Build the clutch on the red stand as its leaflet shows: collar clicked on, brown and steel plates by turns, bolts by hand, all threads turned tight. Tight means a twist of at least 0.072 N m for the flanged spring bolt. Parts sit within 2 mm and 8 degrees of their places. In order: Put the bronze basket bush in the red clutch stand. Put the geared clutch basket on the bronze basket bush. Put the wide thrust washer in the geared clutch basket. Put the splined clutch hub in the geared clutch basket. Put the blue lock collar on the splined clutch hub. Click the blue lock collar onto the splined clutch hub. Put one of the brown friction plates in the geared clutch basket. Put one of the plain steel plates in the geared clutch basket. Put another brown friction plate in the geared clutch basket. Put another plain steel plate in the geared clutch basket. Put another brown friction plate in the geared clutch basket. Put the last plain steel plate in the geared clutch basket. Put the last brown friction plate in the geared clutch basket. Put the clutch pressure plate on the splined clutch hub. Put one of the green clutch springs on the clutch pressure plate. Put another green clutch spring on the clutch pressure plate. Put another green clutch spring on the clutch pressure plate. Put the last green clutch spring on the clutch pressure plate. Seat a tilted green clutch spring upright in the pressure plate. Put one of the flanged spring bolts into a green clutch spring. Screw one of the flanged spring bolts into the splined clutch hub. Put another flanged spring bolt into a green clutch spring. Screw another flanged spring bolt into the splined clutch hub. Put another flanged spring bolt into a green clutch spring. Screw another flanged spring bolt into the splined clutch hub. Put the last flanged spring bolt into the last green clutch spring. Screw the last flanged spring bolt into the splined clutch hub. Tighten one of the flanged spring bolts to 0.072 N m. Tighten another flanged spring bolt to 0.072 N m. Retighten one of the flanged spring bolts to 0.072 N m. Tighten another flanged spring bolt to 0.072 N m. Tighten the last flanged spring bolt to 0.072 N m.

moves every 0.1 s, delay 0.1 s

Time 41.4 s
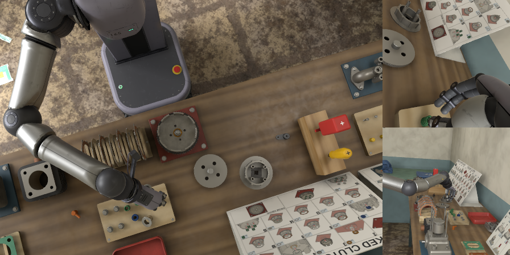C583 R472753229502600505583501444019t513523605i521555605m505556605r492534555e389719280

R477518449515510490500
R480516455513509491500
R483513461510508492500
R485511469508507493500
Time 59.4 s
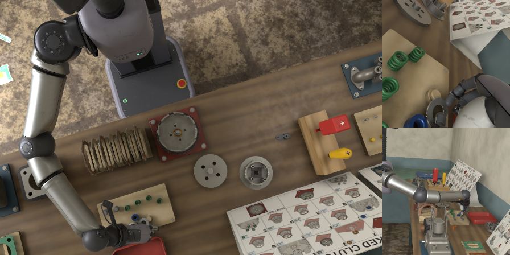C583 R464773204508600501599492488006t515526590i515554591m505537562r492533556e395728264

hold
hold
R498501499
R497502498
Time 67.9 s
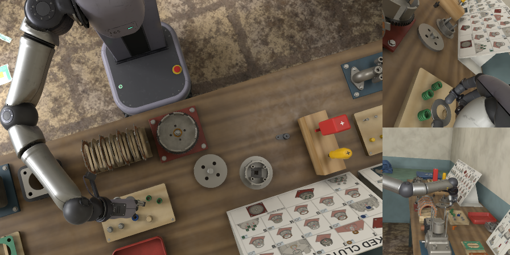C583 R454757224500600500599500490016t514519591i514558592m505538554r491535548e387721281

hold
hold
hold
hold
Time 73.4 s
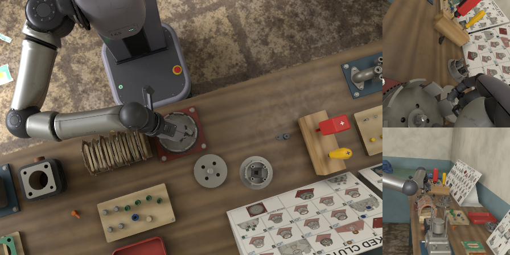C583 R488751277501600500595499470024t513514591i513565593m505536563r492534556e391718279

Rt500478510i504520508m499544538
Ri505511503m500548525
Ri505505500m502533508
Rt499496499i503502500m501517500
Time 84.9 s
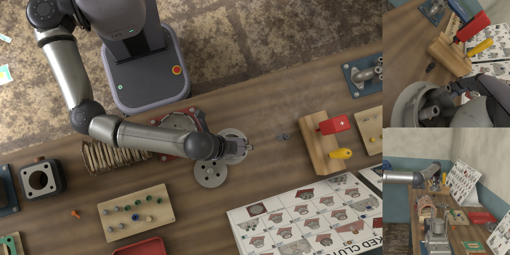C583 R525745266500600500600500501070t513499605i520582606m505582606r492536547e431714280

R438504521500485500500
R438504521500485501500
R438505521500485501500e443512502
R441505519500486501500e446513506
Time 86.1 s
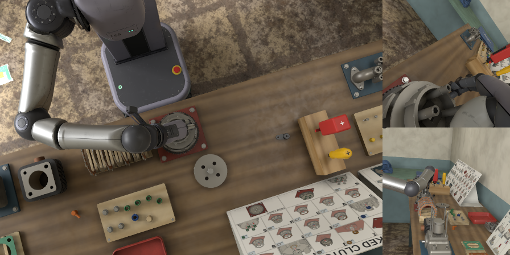C583 R488748277500600500595500530070t513499605i520582606m505582606r492536547e395721278

R500513500498501499500
R500517500
R500518501
R501514501
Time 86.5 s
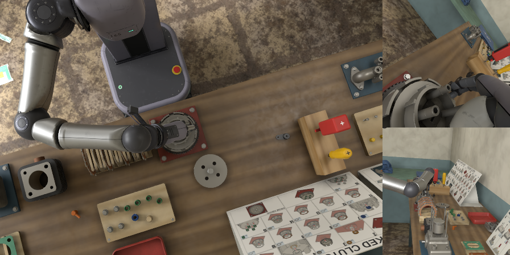C583 R488752276501600498596500529070t513499605i520582606m505582606r492536547e394722278

R501510501e499509502
R501508501e499509502
R500506502e501505501
hold
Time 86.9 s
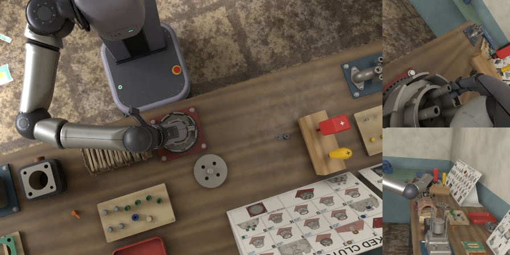C583 R488757276501600498596500529070t513499605i520582606m505582606r492536547e394725279

hold
R501499501
hold
hold
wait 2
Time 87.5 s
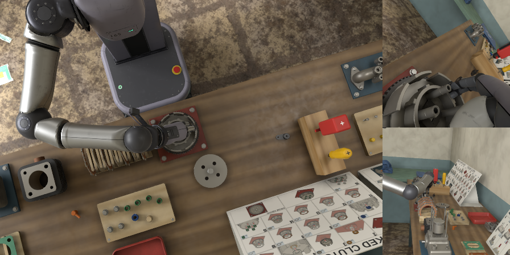C583 R488758276501600498596500529070t513499605i520582606m505582606r492536547e394726279

R501499501
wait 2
R501500500t501517500i499491501m500492500
Rt500501500i500500501m500499500
Rt500499500i500502500m500502500
Rt499498500i500503500m500503500
Rt500498500i500502499m500503500
hold
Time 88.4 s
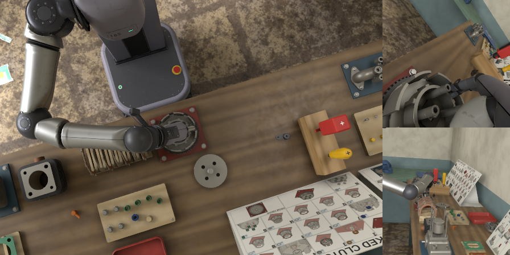C583 R488758276501600498596500529075t513496604i520584606m505584606r492536547e394726279

Rt500499500m500501500
hold
R500492501i500503499
R500478501
R501465501i500504499
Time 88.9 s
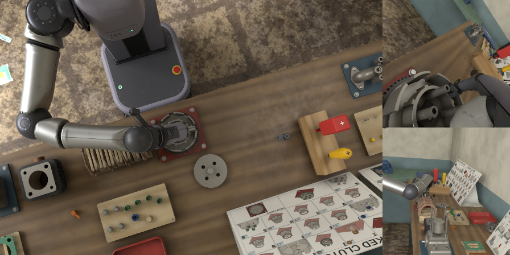C583 R488757276501600498596500529078t513495604i520584606m505586606r492536547e394725279

R501458501t500499500i500502499r500499503e505482496
R501464501t500498500r500498505e505486497
R500478501r500498505
Rr500499505
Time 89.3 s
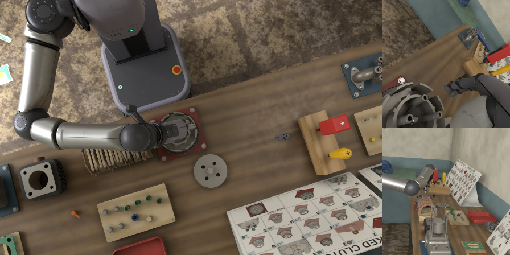C583 R488744276501600498596500529080t513493604i520586605m505586606r492534551e395720278

hold
Rr500500503
R501499501
hold
Rt500499500i499501500m499495500
Ri497501500m499475495
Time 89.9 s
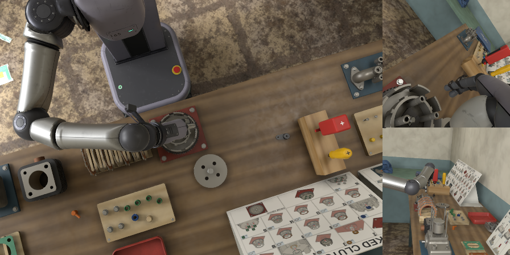C583 R488743276501600498596500529080t513493604i520586605m505586606r492533555e396719278

Rt499498499i494502499m499456477
Rt500498499i494501499m500458462
Rm501475466
Ri498502499m501492480
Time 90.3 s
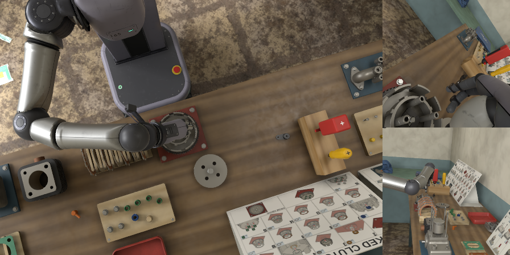C583 R488743276501600498596500529062t513491604i515587605m504545586r492533555e396719278

Rt500499500
Rm500499495
hold
hold
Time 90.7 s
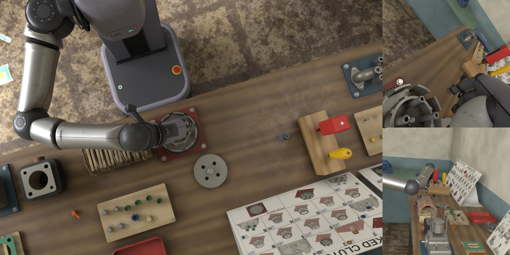C583 R488743276501600498596500529060t513489603i513587605m505537565r492533555e396719278

R491504483498500499500t500504501i500495501
R482509466496500499500t500512501i500488501
R474512452495500499500i500488500
R472513449495500499500t500513500e485508505
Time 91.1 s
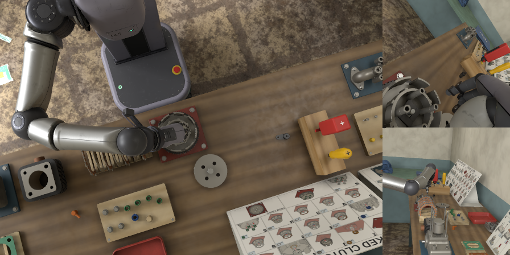C583 R486744271502600496596500529053t513494604i513581606m505536563r492533555e393719278

R472514448494500499500t500511500i500493499
R472514448494500499500t500513500i500488500
R472514448494500499500t500513500i500487500
R472513448494500498500t500503500i500497500
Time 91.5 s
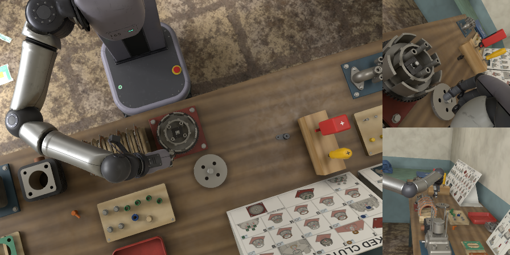C583 R476749253503599490596500530031t513509605i513569605m505536563r492533555e389721280

R472513448494500498500t501513498i501489498m500500498r500501498e500505501
R472513448494500499500t500502500i500498500m500500499r500501500e505506500
R472513448494500499500t500503500m501500500
R472514449494500499500t500505499i500494499m500500501
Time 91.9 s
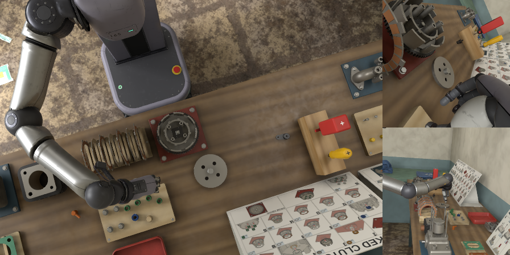C583 R467754234506599484595499530015t513520604i513558605m505536561r492534554e389723280

R473513449493500499500t499500500i499501500r500499501
R474512452494500499500
R482508466
R492503483497500500500
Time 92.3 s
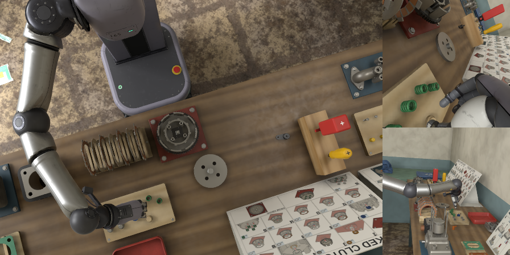C583 R457759216508597478595499530014t513520604i513558605m505536562r492534556e395722278

hold
hold
hold
R501499501
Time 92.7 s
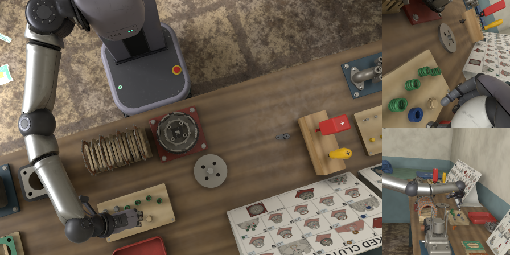C583 R455760211508597476595500530016t512519604i513560605m505536562r492533556e398721278

R500506501
R500519500
R499528500
R500528501
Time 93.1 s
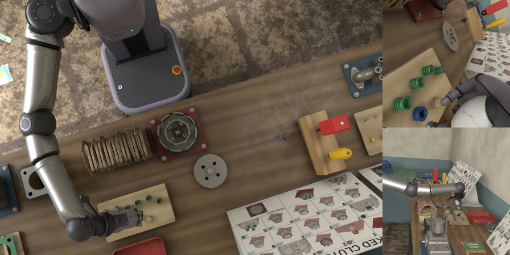C583 R455764211508597475595500530016t512519604i513560605m505536562r492533556e398722278

R501519501
hold
R501502501
hold
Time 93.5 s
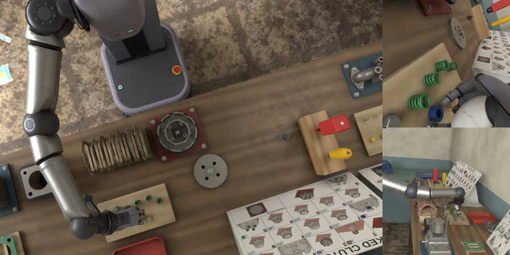C583 R455770211508597475595500530016t512519604i513560605m505536562r492533556e399725278

Rt500504500i500496500
hold
Ri500496500
Rt500503500i500495500
Rt500503500
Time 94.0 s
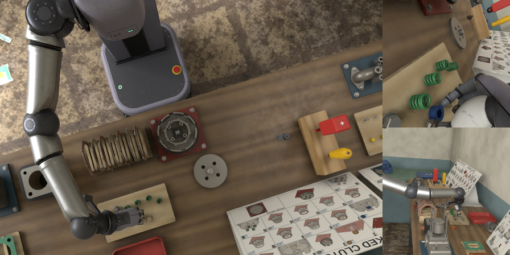C583 R455770211508597475595500530011t513522604i513557605m505536562r492533556e399725278

Rt500503500i500495500
Rt500501500i500499500
Rt501503499i501496499m500500499r500500499
Rt500504499i501494498m500500497r500500497
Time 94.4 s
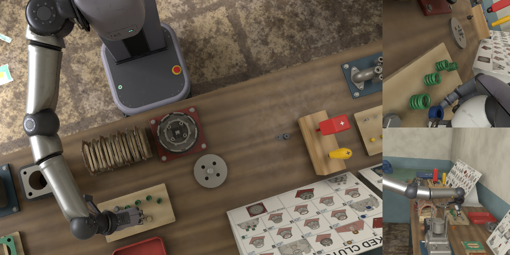C583 R455770211508597475595500530008t513524604i513554606m505536562r492533556e399725278

Rt500506499i501493498
Rm500500497
Rm500500497r500500498
Ri501495499r500500498
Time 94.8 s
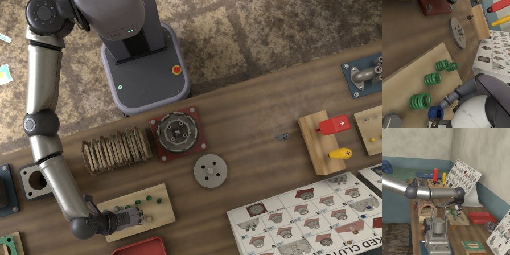C583 R455770211508597475595500530008t513524604i513552605m505537559r492533553e399725278

Rm500500498r500500498
hold
hold
R503482506t501505499m500500499r500501499e493498501
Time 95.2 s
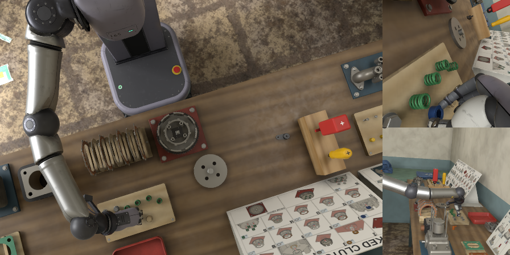C583 R455770211508597475595500530007t512524604i513553605m505537557r492533551e399725278

R506465512e487493500
R512453522e479490503
R517452532
R521456541
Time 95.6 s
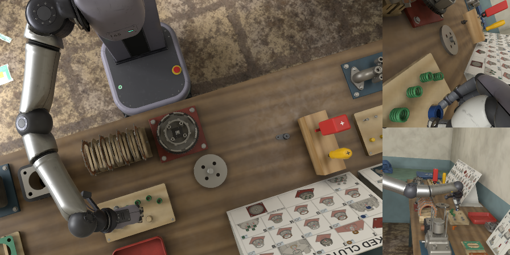C583 R457759215508597475595500530008t513524605i513553605m505537556r492534550e395723278

R523462545
R526471550
R528480553e487498504
R530489556e490503504
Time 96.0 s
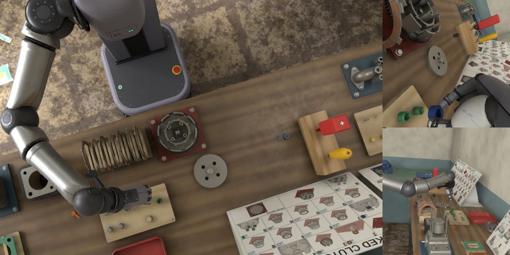C583 R465747231507596475595500530008t513524605i513553605m505537556r492534550e387720280

R530495557
R530498558
R530500558
R530502557e507502498
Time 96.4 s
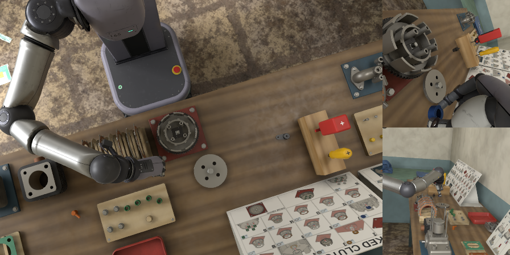C583 R475745250507597475595501530008t513524605i513553605m505537556r492534550e385720281

R531504557e510504497
R531506557e514505496
R529506554e517503495
R520504539
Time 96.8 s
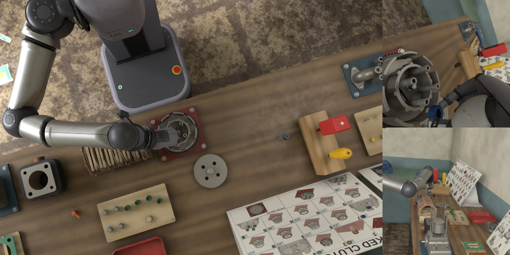C583 R485747270508597475595500530008t513524605i513553605m505537556r492534550e388720280

hold
hold
hold
R501500501
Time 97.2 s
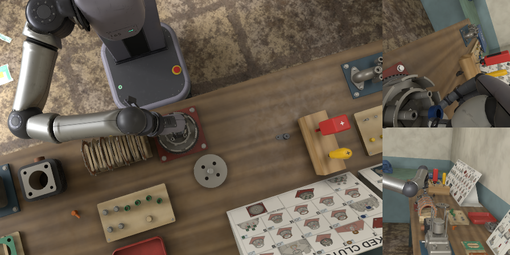C583 R488748277508597475595500530008t513524605i513553605m505537556r492534550e391721279

hold
R501505501
R501513500
R501520500
R501523500
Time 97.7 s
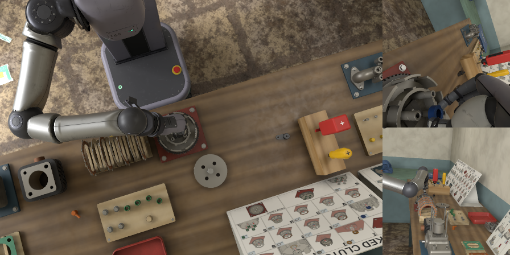C583 R488751277508597475595500530008t513524605i513553605m505537556r492534550e391721279

R501521500
R501515501e500509502
R500511501e499509502
R500509501
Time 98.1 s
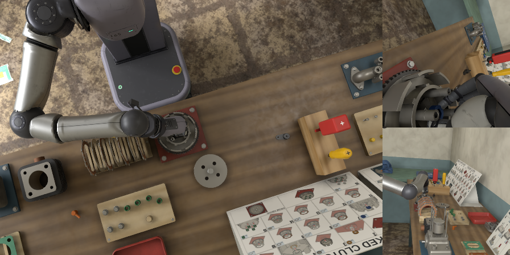C583 R488757277508597475595500530008t513524605i513553605m505537556r492534550e390724280

R500507501
Rt501506499i500495499r500501499
hold
hold
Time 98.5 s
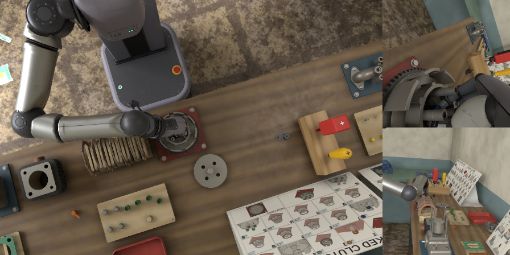C583 R488760277508597475595500530008t513524605i513553606m505537556r492535550e390726280

Rt501504499i500496499
Rr500500501
Rt500503499i500497499
Rt500501500i500499500r500500501
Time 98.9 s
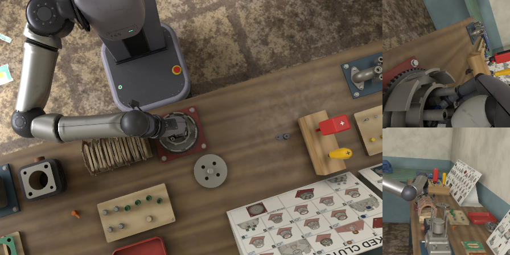C583 R488760277508597475595500530008t514524605i513553606m505537556r492535550e390726280

Rt500499500i500501500r500500499
Rt500498500i500502500r500500499
Rt500497500i500503500
Rt500496500i500504500
hold
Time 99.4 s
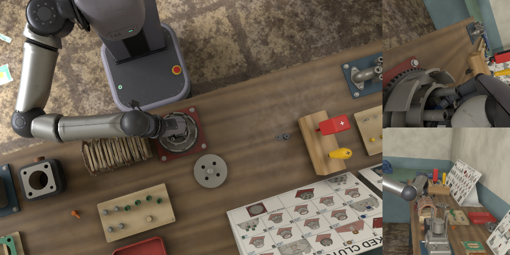C583 R488760277508597475595500530011t513522605i513555606m505537556r492535549e390726280

Rt500498500
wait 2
R501499500
R501494501
R501489501
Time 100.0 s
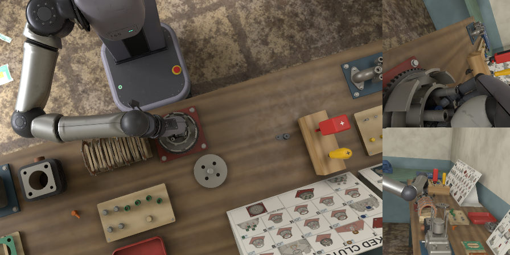C583 R488760277508597475595500530015t513519605i513558606m505537556r492535549e390726280

R501489501t500501500i500501500m500500502r500499502
Rm500500504r500499504
Ri500500499m500500504r500499504
Ri500499500m500500504r500499504
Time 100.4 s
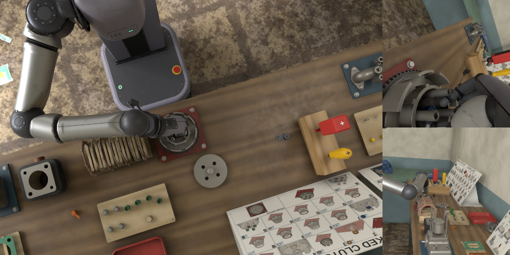C583 R488757277508597475595500530015t513520605i513559606m505536558r492534551e391725280

Rt499500500i500499500m500500502
Rm500500502r500500502
R500499500502500501500
R500499500507500502500
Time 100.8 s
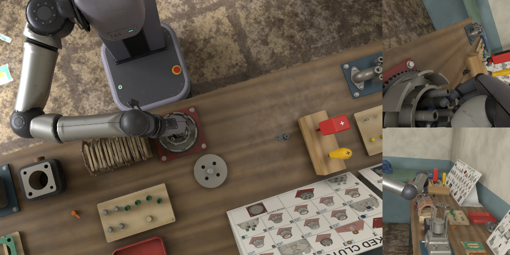C583 R488757277508597475595500530014t513520605i513558606m505536561r492534555e391725280

R500498500509500502500t500506500i500494500
R500498500
Ri500494500
Rt500505500i500494500
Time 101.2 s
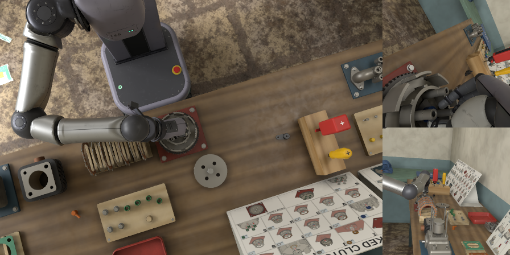C583 R488756277506598483595500530008t513525605i513554606m505536562r492534555e391724279

Rt500501499i500497499
Rt500506498i501493498m500500499r500500499
Rt500503500i500499500m500500501r500499500
Rt500503500i500497500m500501500r500500499
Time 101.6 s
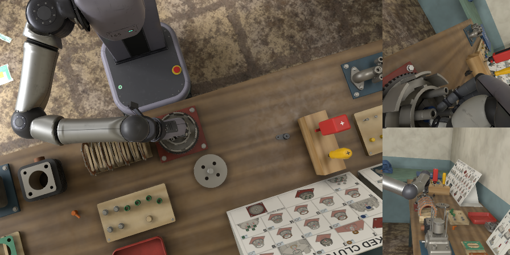C583 R488756277506598484595500530000t513529604i514548605m505536562r492534555e391724279

Rt500503499i500496499m500500498r500500498
Rt500504499
R501502501t500499501i500502501m500500501r500500501
R501505501t500498501m500500502
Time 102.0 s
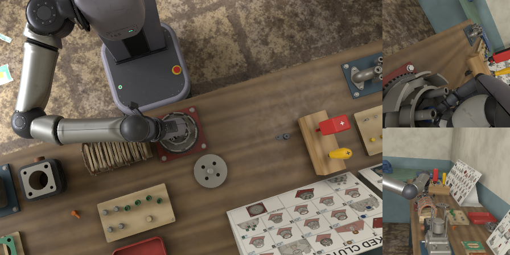C583 R488756277506598484595500530000t513533603i514544604m505537560r492534553e391724279

R500508501i499504501
R500509500
R500510500
R500512500i500501500
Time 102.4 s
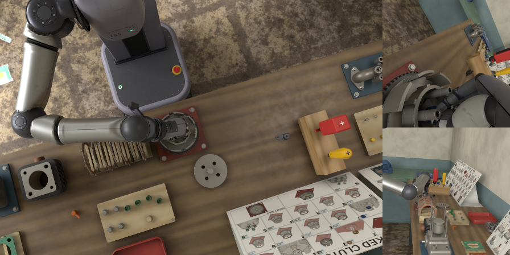C583 R488758277506598483595499530000t513531604i513548605m505537562r492534555e391725280

R500514500e500508502
Rt500499501e500508502
hold
Rt501502500i500499500
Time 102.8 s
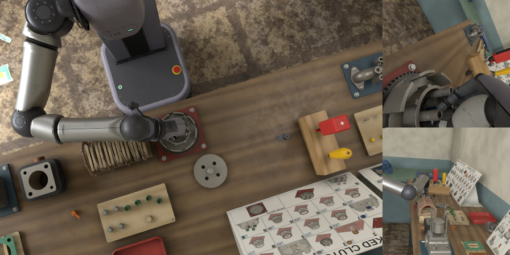C583 R488758277507598483595498530000t512530604i513548605m505537562r492534555e391726280

Rt501505499i501496499m500500497r500500498
hold
R500511500500500502500t501505498r500500497
R500503501496500501500m500500497
R500495501493500499500t501504499m500500498r500500498
R500494501493500499500t501501499i500500499m500500499r500500499
